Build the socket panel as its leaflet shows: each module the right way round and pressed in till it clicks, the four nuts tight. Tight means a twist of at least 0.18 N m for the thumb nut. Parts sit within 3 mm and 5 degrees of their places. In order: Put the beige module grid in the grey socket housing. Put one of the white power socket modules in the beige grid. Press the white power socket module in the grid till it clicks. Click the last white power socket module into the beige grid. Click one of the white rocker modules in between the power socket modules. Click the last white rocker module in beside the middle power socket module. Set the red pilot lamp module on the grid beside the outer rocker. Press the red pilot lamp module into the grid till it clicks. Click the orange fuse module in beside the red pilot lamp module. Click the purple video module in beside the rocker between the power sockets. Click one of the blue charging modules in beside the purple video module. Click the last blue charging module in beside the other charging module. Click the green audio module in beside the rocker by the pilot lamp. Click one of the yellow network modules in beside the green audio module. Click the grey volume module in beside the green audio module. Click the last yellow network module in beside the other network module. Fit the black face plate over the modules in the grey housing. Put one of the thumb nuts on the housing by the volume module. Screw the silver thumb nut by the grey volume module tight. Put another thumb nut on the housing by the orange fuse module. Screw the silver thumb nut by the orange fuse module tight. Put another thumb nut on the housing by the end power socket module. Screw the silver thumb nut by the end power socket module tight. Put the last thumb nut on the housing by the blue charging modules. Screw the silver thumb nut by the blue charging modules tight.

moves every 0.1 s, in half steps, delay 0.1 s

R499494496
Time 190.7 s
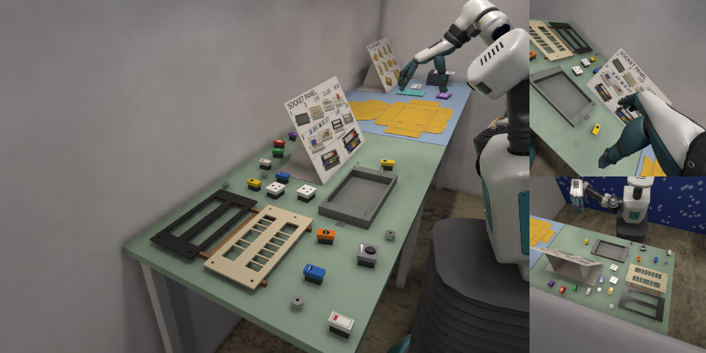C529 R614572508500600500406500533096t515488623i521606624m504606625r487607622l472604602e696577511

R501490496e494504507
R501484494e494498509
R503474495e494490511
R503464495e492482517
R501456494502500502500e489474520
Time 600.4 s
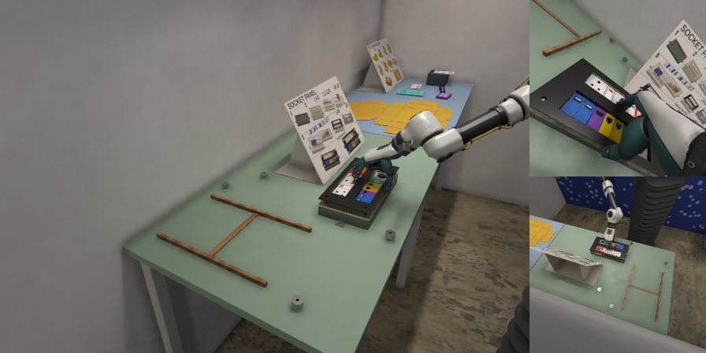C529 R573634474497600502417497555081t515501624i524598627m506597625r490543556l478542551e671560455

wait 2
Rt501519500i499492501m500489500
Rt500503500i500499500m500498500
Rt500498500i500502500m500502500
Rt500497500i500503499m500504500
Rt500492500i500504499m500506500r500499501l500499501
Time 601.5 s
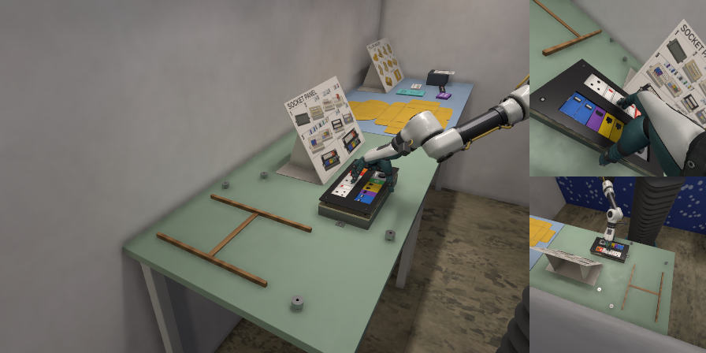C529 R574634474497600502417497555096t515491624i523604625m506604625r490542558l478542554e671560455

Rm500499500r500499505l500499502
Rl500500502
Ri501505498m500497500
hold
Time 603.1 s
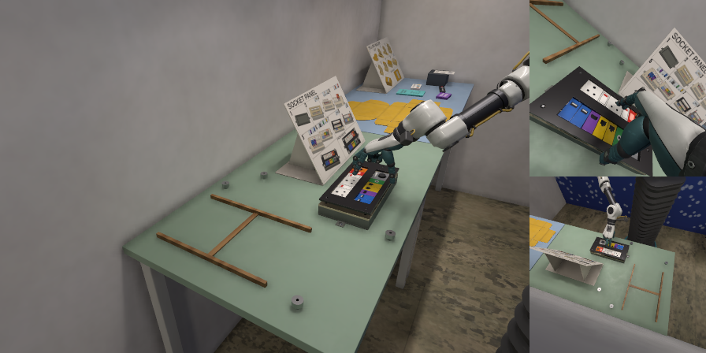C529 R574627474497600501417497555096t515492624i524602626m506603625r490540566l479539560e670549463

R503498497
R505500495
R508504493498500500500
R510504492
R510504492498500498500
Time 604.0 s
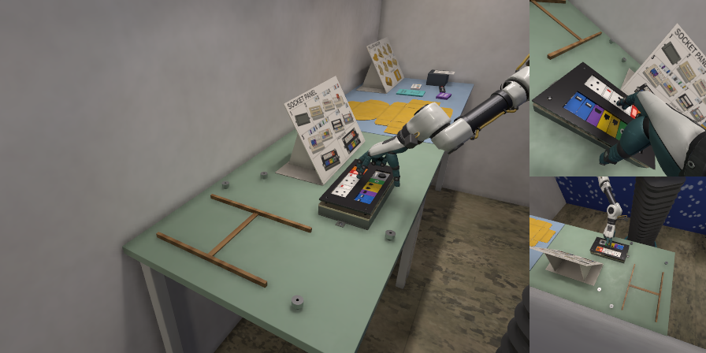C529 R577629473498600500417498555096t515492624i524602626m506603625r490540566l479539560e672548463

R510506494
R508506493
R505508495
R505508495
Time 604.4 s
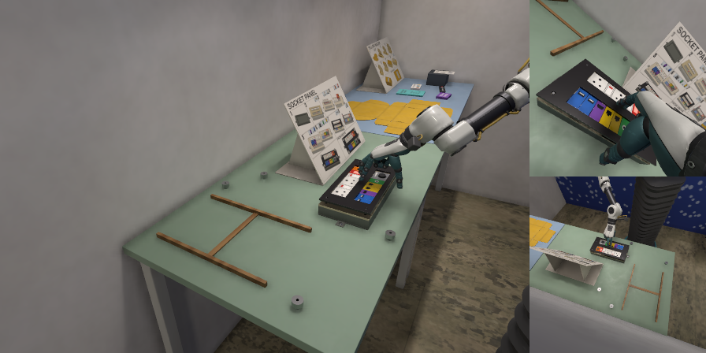C529 R579631472499600500416499554096t515492624i524602626m506603625r490540566l479539560e673549462

R503508497
R501504496
hold
R498498498
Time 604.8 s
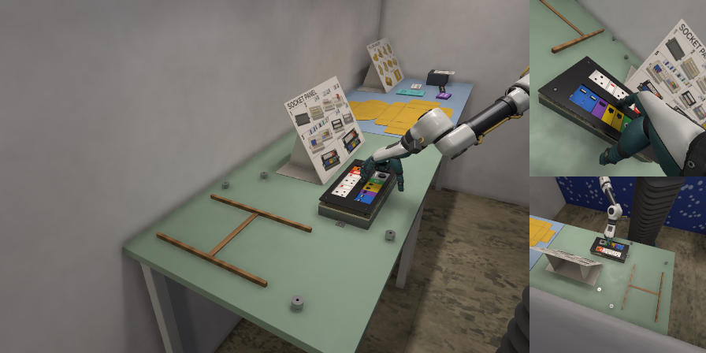C529 R579633471499600500416499554096t515492624i524602626m506603625r490540566l479539560e674552460

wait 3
R500498500
hold
R498500500
hold
R498500498
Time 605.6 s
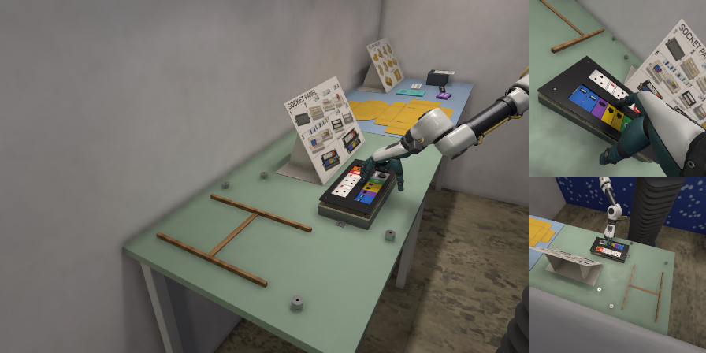C529 R579633471499600501416499554095t515492624i524602626m506602625r490540566l479539560e675552460

R500498498
hold
hold
hold
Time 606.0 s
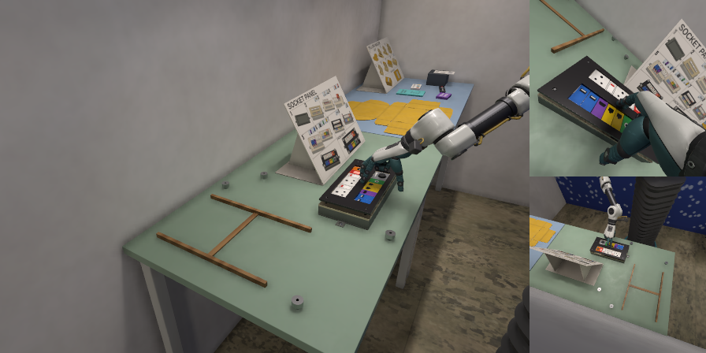C529 R579633471499600501416499554096t515492624i524602626m506603625r490540566l479539560e675552460

hold
hold
Rm500499501
hold
R498500498
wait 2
R497502497
R494502499
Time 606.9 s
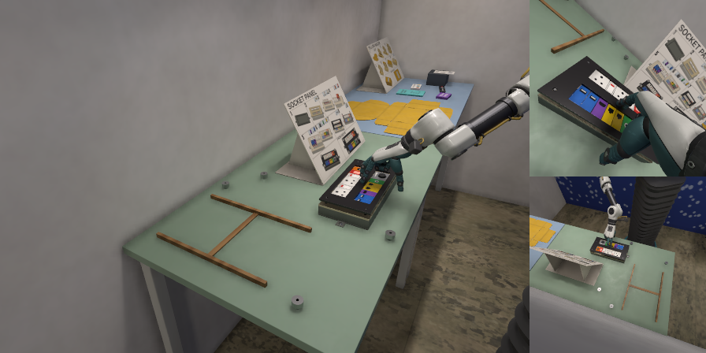C529 R579633471499600501416498554095t515492624i524602626m506602626r490540566l479539560e675552460

hold
R496500499m501501500
R497500497
hold
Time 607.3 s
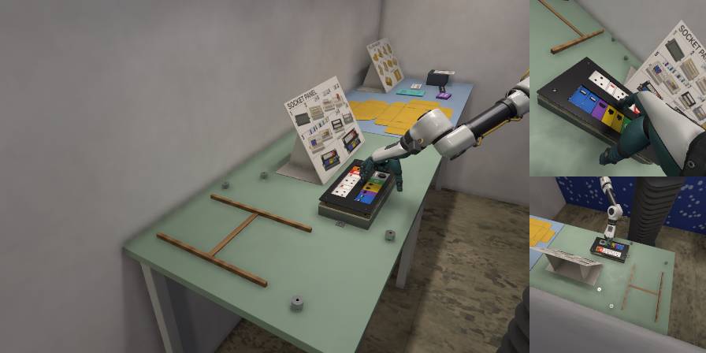C529 R579633471499600501416498554095t515492624i524602626m506601626r490540566l479539560e674553459

hold
R498500498m501502500
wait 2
R496500499
R494498501
R491494504
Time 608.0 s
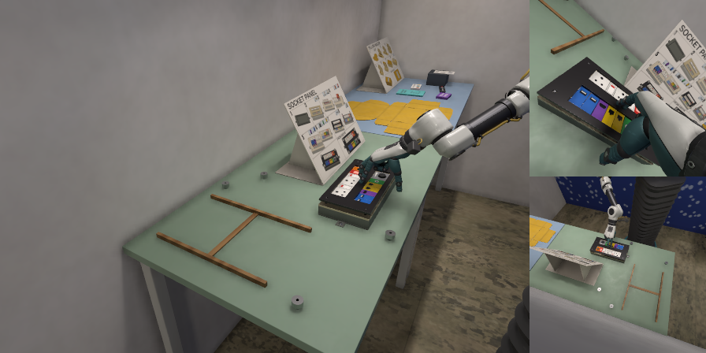C529 R578633471499600501416498554095t515492624i524602626m506602625r490540566l479539560e674554459

R490494506
R489494506
R489496504m499499500
R489496504
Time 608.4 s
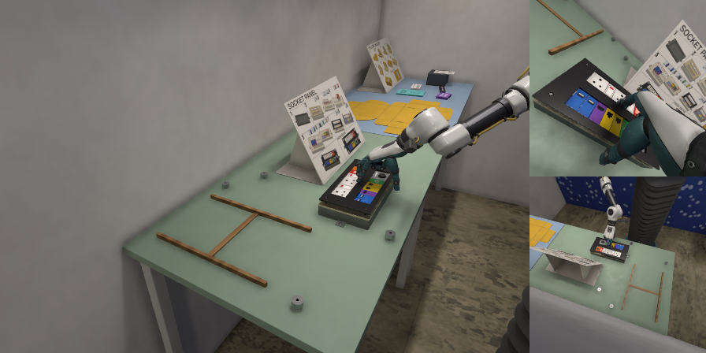C529 R577632473499600500416499554096t515492624i524602626m507603625r490540566l479539560e673554459

R489498504
R489498506500502500500
R489498506
R487500503
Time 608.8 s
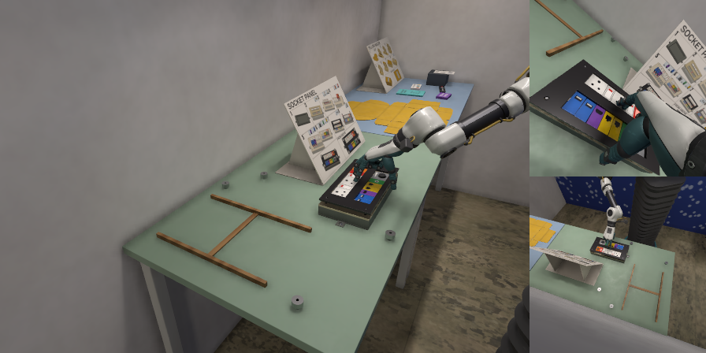C529 R575632474499600500416499555095t515492624i524602626m506602625r490540566l479539560e671556458

R492504500
R496508499
R498510500
R498508498
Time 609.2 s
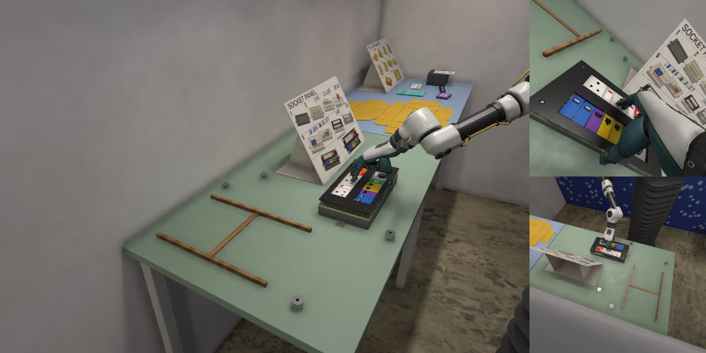C529 R573634475499600500417499555095t515492624i524602626m506602625r490540566l479539560e670558457

R498504498
R500496498
Rm501500500
Rm501500500
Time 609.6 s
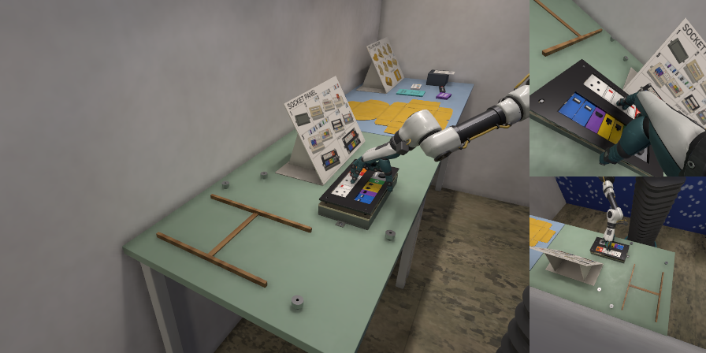C529 R573634475499600501417498555096t515492624i524602626m506602625r490540566l479539560e670560455

hold
hold
hold
Rt500507500i500497500m500495500
hold
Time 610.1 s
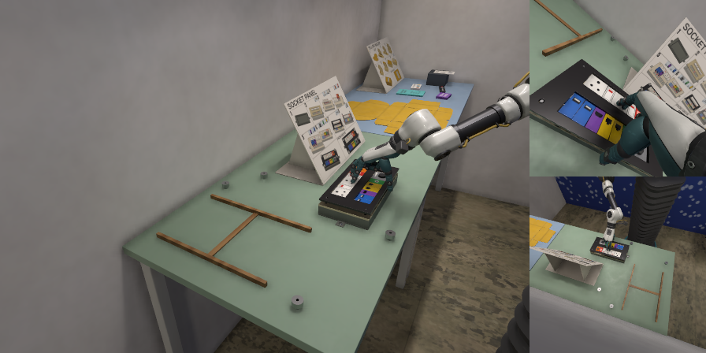C529 R573634475499600500417499555095t515492624i524602626m507602625r490540566l479539560e670559456

Rt500506500i500497499m500495500
Rt500500501i500497499m500495500
Rt500498500i500496500m500495500
Ri500494500m500495500
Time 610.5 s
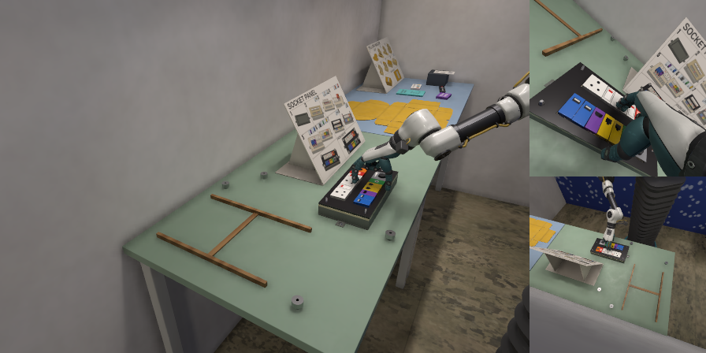C529 R573634475499600500417499555083t515497625i523597625m506595625r490540566l479539560e670559456

Ri500494500m500495500
Rt500499500i500495500m500495500
Ri500494500m500495500
Ri500494500m500495500
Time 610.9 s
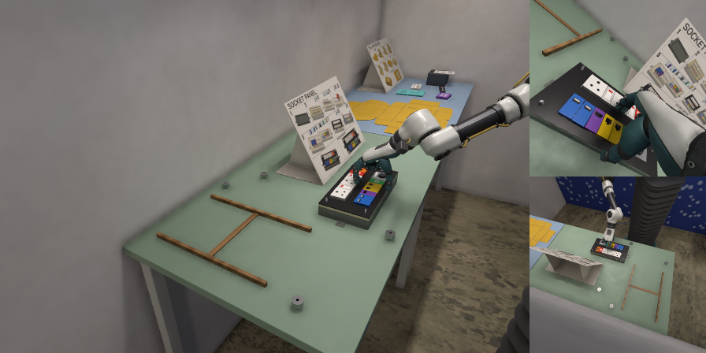C529 R573634475499600500417499555078t515496624i523590625m506589625r490540566l479539560e670559456

Ri500494500m500495500
Ri500495500m500495500
Ri500494500m500495500
Ri500495500m500495500
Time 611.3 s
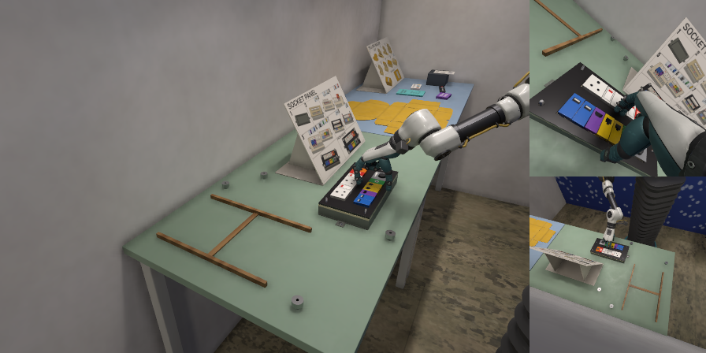C529 R573634475499600500417499555072t515496624i523583625m506583625r490540566l479539560e670559456

Ri500495500m500495500
Ri500495500m500495500
Ri500495500m500495500
Ri500496500m500495500
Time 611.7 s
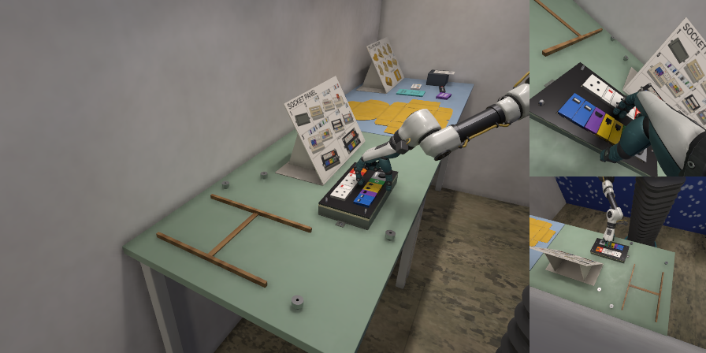C529 R573634475499600500417499555065t515496624i523576625m506577625r490540566l479539560e670559456

Ri500496500m500495500
Ri500496500m500495500
Ri500496500m500495500
Ri500496500m500495500
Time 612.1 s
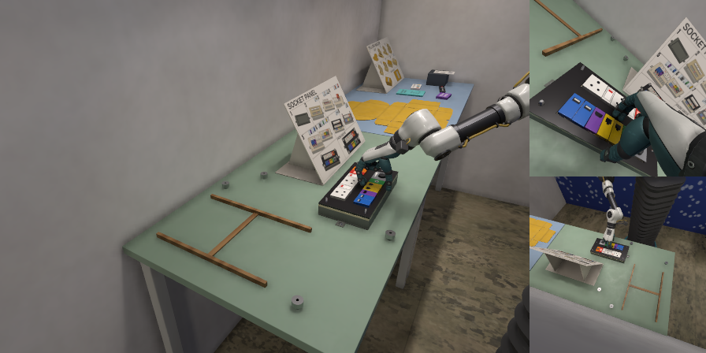C529 R573634475499600500417499555060t515496624i523571625m506570625r490540566l479539560e670559456

Ri500496500m500495500
Ri500496500m500495500
Ri500496500m500495500
Ri500496500m500495500
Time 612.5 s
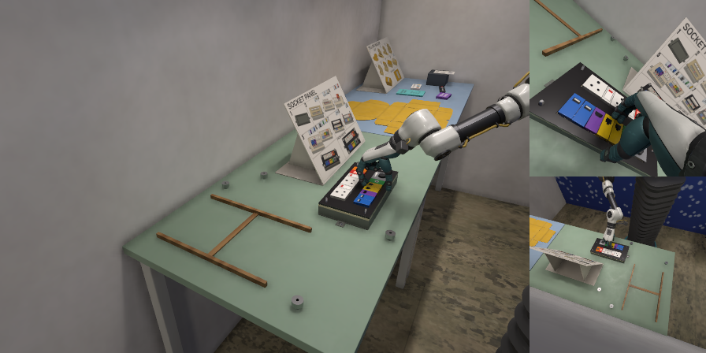C529 R573634475499600500417499555054t515496624i523566625m506564625r490540566l479539560e670559456

Ri500496500m500495500
Ri501500500m500495500
Ri500501500m500495500
Rm500495500
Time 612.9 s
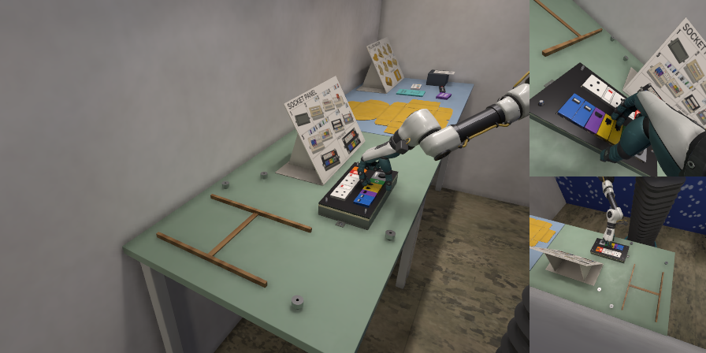C529 R573634475499600500417499555050t515496624i524564626m506558625r490540566l479539560e670559456

Rm500495500
Rm500495500
Rt500503500i500498499m500499499l500500499
Rt500509501i500495499m500499498r500500498l500500498
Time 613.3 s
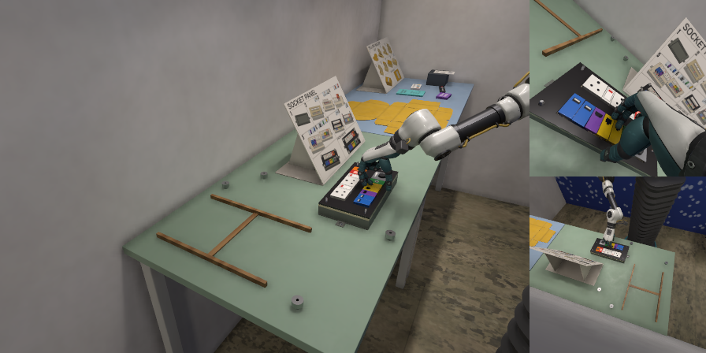C529 R573634475499600500417499555047t515496624i523565626m506552625r490540566l479539560e670559456

Rt500509501i500495499m500499498r500500497l501500497
Rt500507501r500500497
Rt500505500i500497500m500498500r500500497l501500497
Rt500500499i500498501m500499502r500500502l500500502
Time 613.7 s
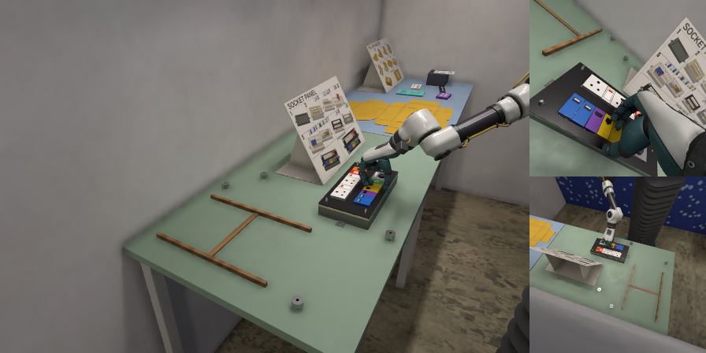C529 R573634475499600500417499555035t515505625i523560624m506551623r490540563l479539557e670559456

Rt500499499i500498501
Rt500504499i500497500
Rt500507500i500495500l500500501
Rt500511500i500495500
